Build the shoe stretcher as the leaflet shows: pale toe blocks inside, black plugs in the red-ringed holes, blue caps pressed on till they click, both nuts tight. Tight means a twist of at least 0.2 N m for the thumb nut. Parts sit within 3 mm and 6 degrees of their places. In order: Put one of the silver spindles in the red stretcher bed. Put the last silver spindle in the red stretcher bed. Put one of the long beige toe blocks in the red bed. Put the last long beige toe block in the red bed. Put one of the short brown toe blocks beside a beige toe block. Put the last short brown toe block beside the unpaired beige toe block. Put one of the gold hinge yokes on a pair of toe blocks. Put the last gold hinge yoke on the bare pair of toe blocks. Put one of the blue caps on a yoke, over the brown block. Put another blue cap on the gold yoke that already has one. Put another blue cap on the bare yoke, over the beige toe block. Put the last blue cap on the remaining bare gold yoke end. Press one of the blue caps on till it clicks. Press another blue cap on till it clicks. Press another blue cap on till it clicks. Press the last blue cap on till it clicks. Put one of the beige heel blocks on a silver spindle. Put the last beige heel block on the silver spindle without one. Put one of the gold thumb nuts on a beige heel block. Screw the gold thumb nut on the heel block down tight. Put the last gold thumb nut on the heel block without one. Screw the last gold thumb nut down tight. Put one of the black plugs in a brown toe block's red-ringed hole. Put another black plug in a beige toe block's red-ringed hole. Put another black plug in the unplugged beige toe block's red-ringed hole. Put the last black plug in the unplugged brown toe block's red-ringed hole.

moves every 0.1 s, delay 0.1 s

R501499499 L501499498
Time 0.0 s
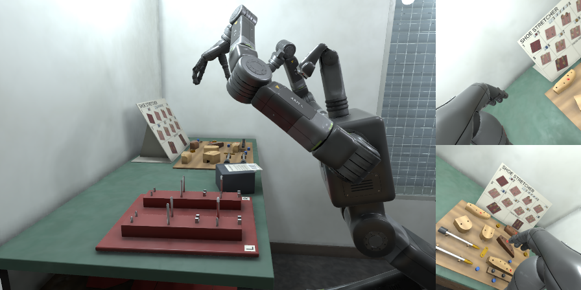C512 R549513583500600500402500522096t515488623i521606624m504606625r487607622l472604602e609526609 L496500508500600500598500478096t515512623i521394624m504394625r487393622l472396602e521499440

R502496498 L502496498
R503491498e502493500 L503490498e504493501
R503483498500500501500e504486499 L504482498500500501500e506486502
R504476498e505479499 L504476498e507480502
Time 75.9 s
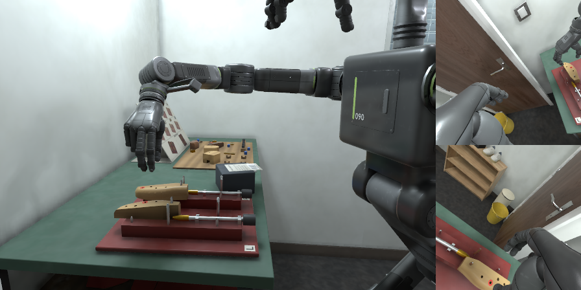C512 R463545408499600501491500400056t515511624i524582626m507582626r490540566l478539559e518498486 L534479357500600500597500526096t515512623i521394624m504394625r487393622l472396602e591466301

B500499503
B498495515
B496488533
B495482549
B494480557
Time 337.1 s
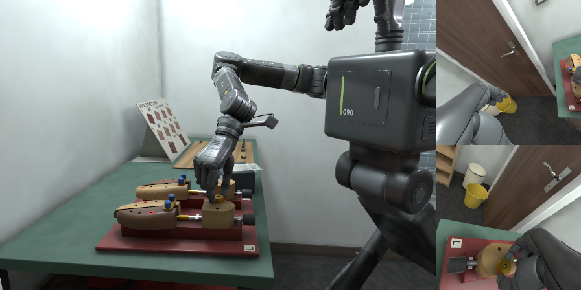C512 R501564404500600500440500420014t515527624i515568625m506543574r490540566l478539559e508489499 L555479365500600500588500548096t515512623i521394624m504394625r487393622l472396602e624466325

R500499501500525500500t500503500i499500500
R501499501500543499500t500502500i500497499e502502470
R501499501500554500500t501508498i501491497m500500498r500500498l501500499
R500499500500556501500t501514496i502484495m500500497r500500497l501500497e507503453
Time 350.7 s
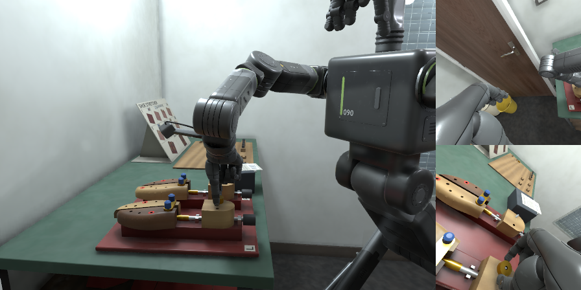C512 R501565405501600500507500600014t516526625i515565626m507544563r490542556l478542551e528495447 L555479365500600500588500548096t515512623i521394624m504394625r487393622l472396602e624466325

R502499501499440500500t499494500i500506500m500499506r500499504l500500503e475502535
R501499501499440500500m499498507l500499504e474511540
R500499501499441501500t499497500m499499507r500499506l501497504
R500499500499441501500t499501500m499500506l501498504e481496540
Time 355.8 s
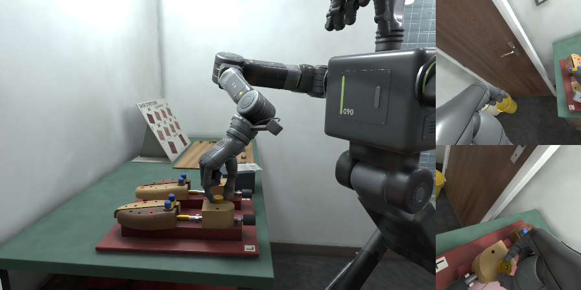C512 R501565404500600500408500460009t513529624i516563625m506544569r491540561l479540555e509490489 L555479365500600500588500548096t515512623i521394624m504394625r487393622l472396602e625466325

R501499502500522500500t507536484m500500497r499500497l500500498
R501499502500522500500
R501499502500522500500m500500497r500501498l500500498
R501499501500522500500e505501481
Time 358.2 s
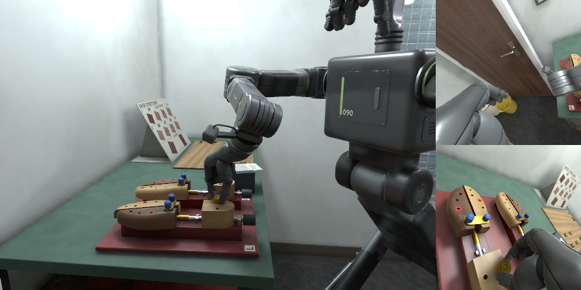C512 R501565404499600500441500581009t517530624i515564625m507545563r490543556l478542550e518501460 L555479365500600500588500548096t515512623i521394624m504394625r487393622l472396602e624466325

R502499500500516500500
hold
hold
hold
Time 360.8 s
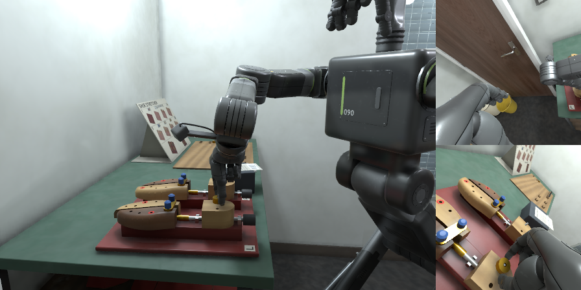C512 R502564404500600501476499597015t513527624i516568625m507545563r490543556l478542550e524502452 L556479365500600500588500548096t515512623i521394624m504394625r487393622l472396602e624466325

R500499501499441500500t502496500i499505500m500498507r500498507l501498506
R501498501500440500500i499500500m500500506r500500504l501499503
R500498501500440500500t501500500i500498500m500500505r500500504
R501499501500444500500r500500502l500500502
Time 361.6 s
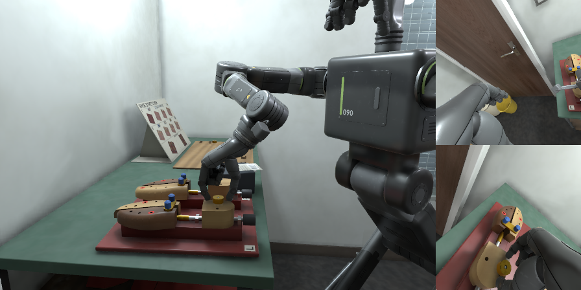C512 R501564404500600500400500507021t515522624i515572625m507543574r490541564l478540558e511497477 L555479365500600500588500548096t515512623i521394624m504394625r487393622l472396602e624466325

Rr500499501
R501500502
R501500504r500500501
R501500504
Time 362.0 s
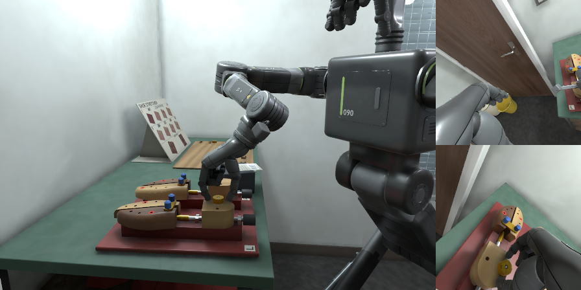C512 R502564404500600500400500508021t515522624i515572625m507543574r490540565l478539559e511497477 L555479365500600500588500548096t515512623i521394624m504394625r487393622l472396602e624466325

hold
hold
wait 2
Rt501503500i500497500
Rt501505500i500495500
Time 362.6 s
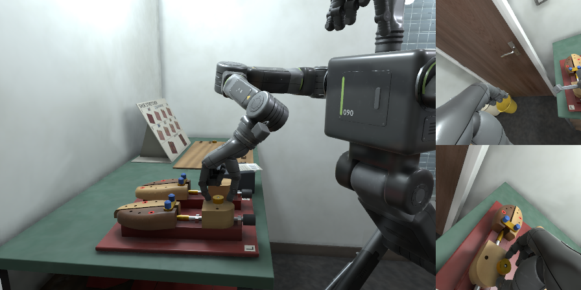C512 R502565404500600500400500508020t515522624i515572625m507543574r490540566l478539559e511498478 L555479365500600500588500548096t515512623i521394624m504394625r487393622l472396602e624466325

R500500501
Rt500504500i500495500
Rt500504500i500495500
Ri500495500
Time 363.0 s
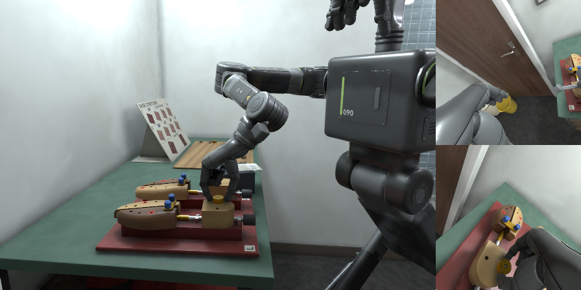C512 R502565404500600500400500508013t515527624i515567626m507543574r490540566l478539559e511498478 L555479365500600500588500548096t515512623i521394624m504394625r487393622l472396602e624466325

R501499502499502499500t499500500i500498500
R501500502500508499500t501513496i502485495m500500499r500500499l501500499
R501500502500516500500t503527490i505472489m500500497r500500497l501500497
R501500501500520500500t504536484i507464482
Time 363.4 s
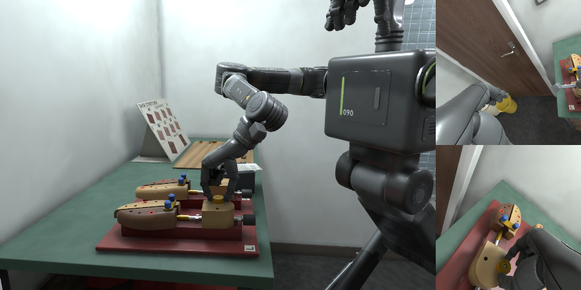C512 R501565404500600500401500515010t515529624i515564625m507543573r490540566l479539559e511498477 L555479365500600500588500548096t515512623i521394624m504394625r487393622l472396602e624466325

R502499500500521500500i505466483m500500497r500500497e506504483
R501499499500521500500i502465482m500500497r500500497l501500498
R501499501500522500500t507534484m500500497l501501498
R502499502500522500500t510534484m500500497r500500497l500501498
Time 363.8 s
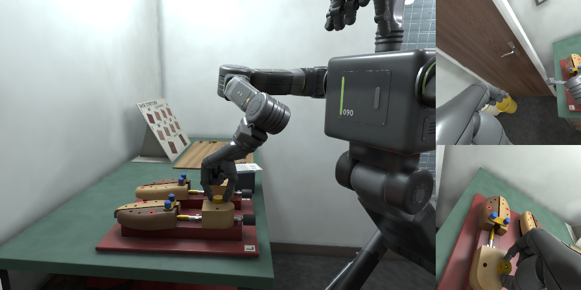C512 R501565404500600500409500542008t510531623i517563625m507543569r490540562l479540556e513500471 L555479365500600501588500548096t515512623i521394624m504394625r487393622l472396602e624466325

R502499503500521500500t512534484i505466483m500500497r500500497l500500498e507499484
R502499503500521499500e508492482
R503499502500521499500t515534485m500500497r500501497l500501498
R503499502500514499500t517534484l500501498
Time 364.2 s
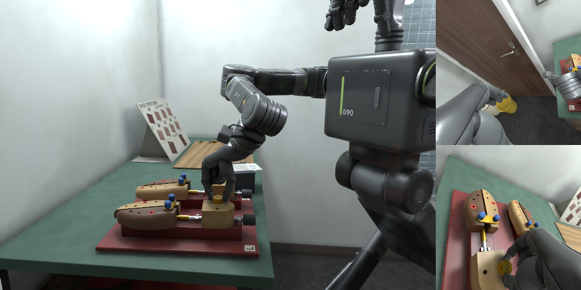C512 R501565404500600499425500566006t506532623i518563625m507543566r490540559l479540553e516500465 L555479365500600500588500548096t515512623i521394624m504394625r487393622l472396602e624466325

hold
R502499501t519534484m500501498r499501499l500501499
R500499499500501500500
hold
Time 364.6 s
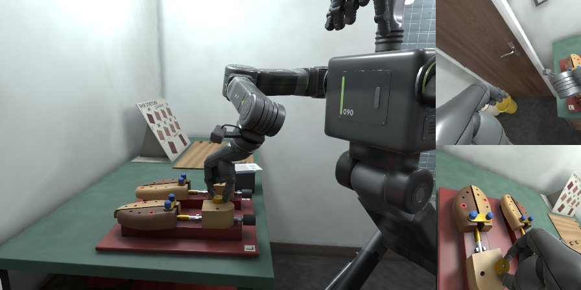C512 R502565405500600500431500572006t511532623i517563625m507544563r490541557l478542551e517500463 L556479365500600500588500548096t515512623i521394624m504394625r487393622l472396602e624466325

Rt513533484i506468484m500501500r500502499
Rt512531485
R495498497t506516494i503483494r500501500
R495497497t499500500i500499500m500499500r500499500
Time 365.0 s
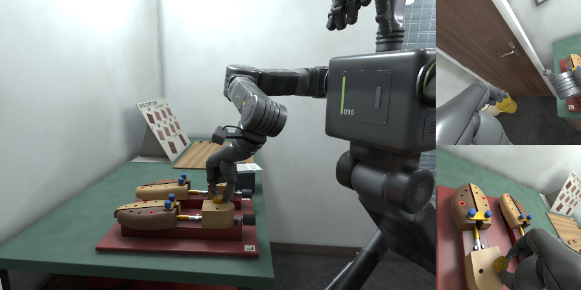C512 R503565405501600501431500573004t514534623i515562625m507545563r490543556l478542551e517501462 L556479365500600500588500548096t515512623i521394624m504394625r487393622l472396602e625466325

Rt500499500i500501500
Rt501499500i500501500r500499500
R497498498499490500500t502499500i500500499
R498498499499471500500t502499499i500500499
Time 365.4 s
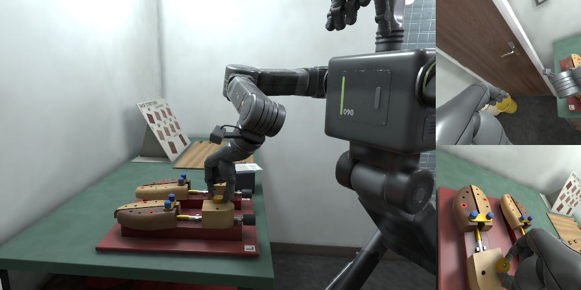C512 R502565404501600501431500572010t512530623i515567626m507544563r490542556l478542551e517500462 L556479365500600500588500548096t515512623i521394624m504394625r487393622l472396602e625466325

R499498501499455500500t503492500i501505499m500500504r500500503l501498502e487486529
R500499502499448500500t503491501i501506500m500499506r500499504l500499503
R500499502499447500500t502492501m500501507r500497505l501498506e487485539
R501499502499447500500t500497501i500500501m499500506r500499506l500499504
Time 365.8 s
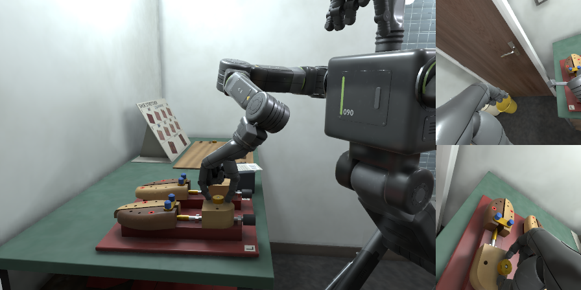C512 R502565404501600500402501521020t515523624i515572625m507543567r490541559l478541553e513496472 L555479365500600500588500548096t515512623i521394624m504394625r487393622l472396602e624466325

R501498502499448500500t499500500m499500505
R501499501499447500500r500501503l500500502e492494546
R500499501499458500500t500501500m500500502r500500502
R500499501499477500500l500500502
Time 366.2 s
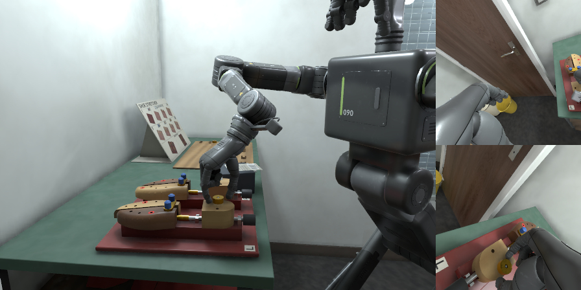C512 R502565404500600500412500452021t515521624i515572626m506543573r490540565l478540558e508493489 L555479365500600500588500548096t515512623i521394624m504394625r487393622l472396602e624466325

Rr500500501
Rm500500501
hold
R500499502
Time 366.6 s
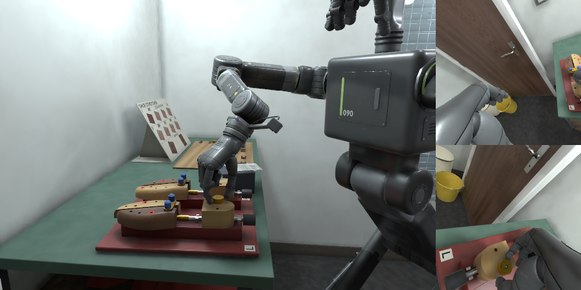C512 R502565404500600500419500442020t515522624i515572626m506543574r490540566l478540559e508492494 L555479365500600500588500548096t515512623i521394624m504394625r487393622l472396602e624466325

R499499503
R499498504
hold
R500498502500500501500
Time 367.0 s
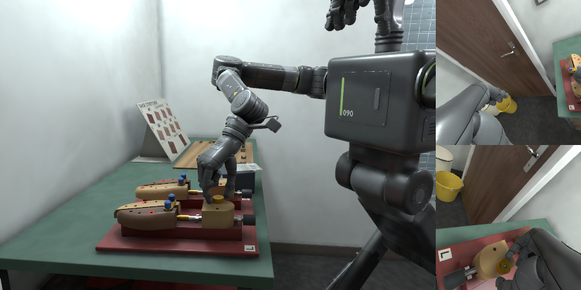C512 R501564405501600500419500442020t515522624i515572626m506543574r490540566l478540559e508492494 L555479365500600500588500548096t515512623i521394624m504394625r487393622l472396602e624466325

hold
hold
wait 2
Rt500504500i500494499
R501500501
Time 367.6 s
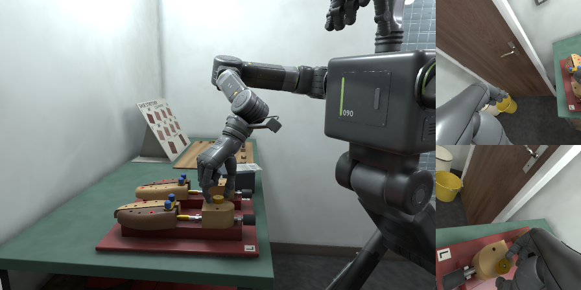C512 R501564405500600500419500442020t515522624i515572626m506543574r490540566l478540559e508492494 L555479365500600500588500548096t515512623i521394624m504394625r487393622l472396602e624466325

Rt500504500i500494500
Rt500504500
Ri500502500
Rt500504500
Rt500504500
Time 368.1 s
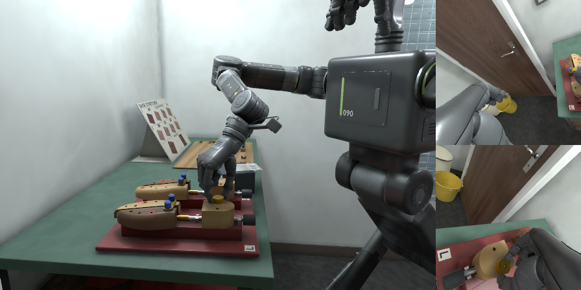C512 R501565405500600500419500442013t515528624i516567625m506543574r490540566l478540559e508492494 L555479365500600500588500548096t515512623i521394624m504394625r487393622l472396602e624466325

Rt500501500i500499500
R500499501t501513496i501485496m500500498r500500499l501500499
Rt503526490i504472490m500500497r500500497l501500498
Rt504530487i505470487m500500497
Rt504530487i505471488m500500497r500500497l501500497
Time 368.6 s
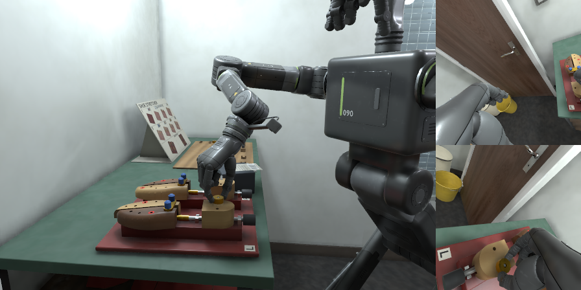C512 R501565405500600500419500442008t515531624i516565625m506543572r490540564l479540558e508492494 L555479365500600500588500548096t515512623i521394624m504394625r487393622l472396602e624466325

R501498500500505500500t504533485i505468486m500500497r500500497
R501498500500512500500t504534484i506467485m500500497l500500498
R501499500500518500500m500500497r500500497l500500498e502499484
R501499500500521500500i506467484m500500497l500500498
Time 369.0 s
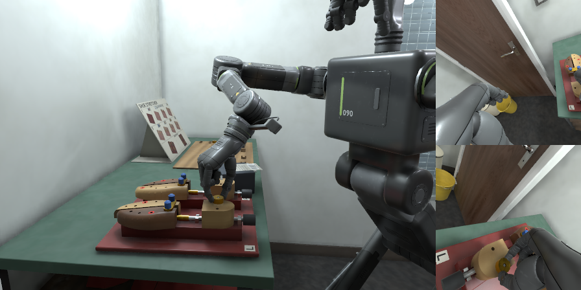C512 R501565405500600500413500450007t514532624i516564625m506543568r490540561l479540555e508493493 L555479365500600500588500548096t515512623i521394624m504394625r487393622l472396602e624466325

R501499500500522500500
R501499500500522500500t508534484m500500497r500501497l500501498
R500498501500522500500
R501498501500522500500e504501480
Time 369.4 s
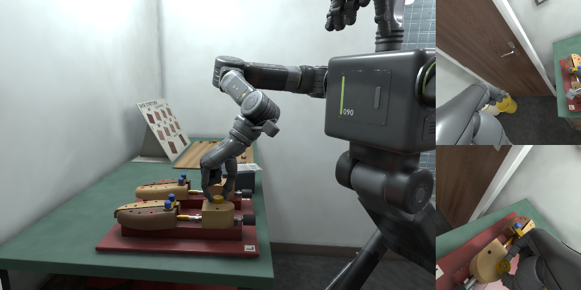C512 R501565405500600500403500478006t509532623i516564625m506543565r490540558l479540553e509493486 L555479365500600500588500548096t515512623i521394624m504394625r487393622l472396602e625466325

R501498501500522500500t513534484m500501498r499501499l500501499
R501498501500522500500
R502498497499517500500t515531485i506472486r499501499l500501499
hold
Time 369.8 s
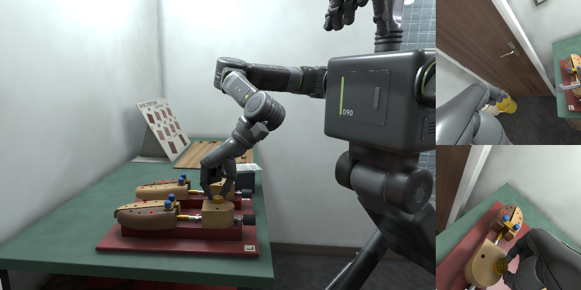C512 R501565407500600501400500507000t509537622i516559623m506544562r490541557l478541551e510494479 L555479366500600500588500548096t515512623i521394624m504394625r487393622l472396602e624466325

Rt509523489i505473486m500501500r500502499
Rt506513494i505475487
Ri505474487
R506497493499499500500t507513494
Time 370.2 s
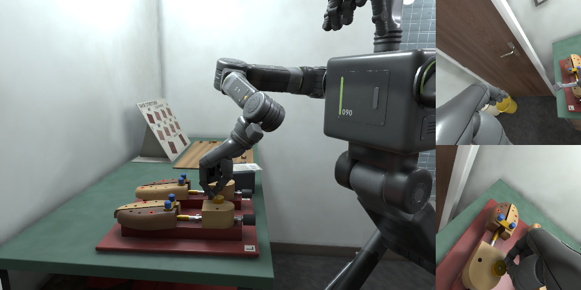C512 R500565407500600501401500513000t511553616i517555623m506545562r490543556l478542551e511495478 L555479366500600500588500548096t515512623i521394624m504394625r487393622l472396602e624466325

R506497493499500500500t506503499i503482492m500500502r500499502l500499501
R506497493t505484506i500500499m500499507r500499504l501499503
R505498493499500499500t503470508i498513502m500499507r500498508l501498507
R506499494499496499500t503467508i496516502m500499509r500499505l500499505
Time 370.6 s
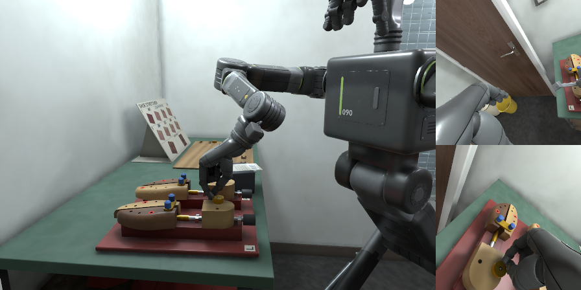C512 R500564406499600500401499514000t510552616i518557624m506544566r490542558l478541553e511495477 L555479366500600500588500548096t515512623i521394624m504394625r487393622l472396602e624466325

R507500495499478499500t504462508i497514501l500499502e497496512
R509501495500458499500t506459508i499505500m500499504r500500502l500500502e493493531
R510501496500446499500t508456507m500500502e492494542
R510502497500446499500t512458504r500500502e494496541
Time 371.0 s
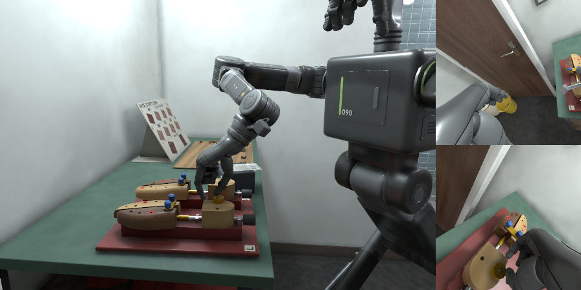C512 R500563405500600500402500480012t508530622i515572625m506543574r490541563l478540557e510493483 L555479365500600500588500548096t515512623i521394624m504394625r487393622l472396602e625466325

R502501500499464500500t507490500r500500502l501500501
Rt500512500
Rt499518501r500499501
Rt498514500l500499501
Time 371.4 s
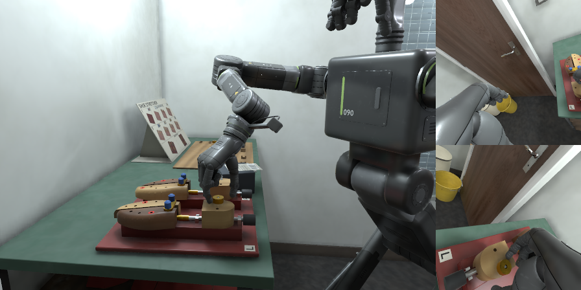C512 R502564404500600500418500443031t517512625i515572625m506544574r490541566l479540559e508492493 L556479365500600500588500548096t515512623i521394624m504394625r487393622l472396602e625466325

Rt499507500
hold
R501499502500499501500
hold
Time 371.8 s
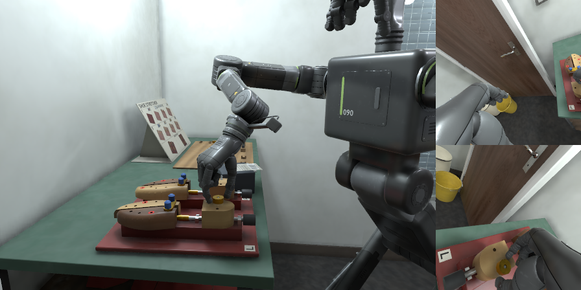C512 R501564404500600500418500443021t516522625i515572625m506544574r490540566l479539560e508492494 L555479365500600500588500548096t515512623i521394624m504394625r487393622l472396602e624466325

R500499502500499500500
R500499502500499500500
hold
hold
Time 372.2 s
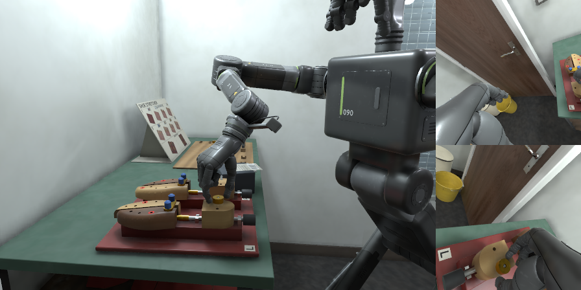C512 R501564405500600500419500441021t516522625i515572625m506544574r490540566l479539560e508492494 L555479365500600500588500548096t515512623i521394624m504394625r487393622l472396602e624466325

hold
Rt500505500i500495500
hold
Rt500505500i500494500
R501500501t499506500i500494500
Ri500499500
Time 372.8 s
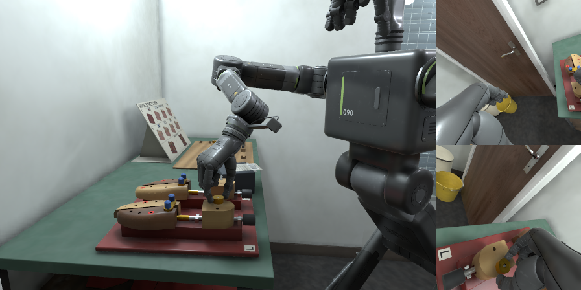C512 R501564405500600500419500441014t516526625i515567626m506544574r490540566l479539560e508492494 L555479365500600500588500548096t515512623i521394624m504394625r487393622l472396602e624466325

Rt500505500
Rt501513496i502485496m500500499r500500499l500501499
Rt503526490i505471489m500500497r500500497l501500497
R500499501t504536483i507461481
Rt505535483m500500497r500500497l501501497
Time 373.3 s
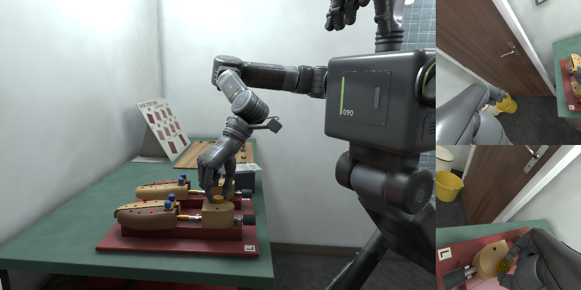C512 R501565405499600500419499441009t515531625i517565626m507544573r490540565l479539559e508492494 L555479365500600500588500548096t515512623i521394624m504394625r487393622l472396602e624466325

R501499501500504500500t505535483m500500497r500500497l501501497
R500499502500512500500m500500497
R500499502500519500500t507535483m500500497r500500497l500500498
R500499502500522500500
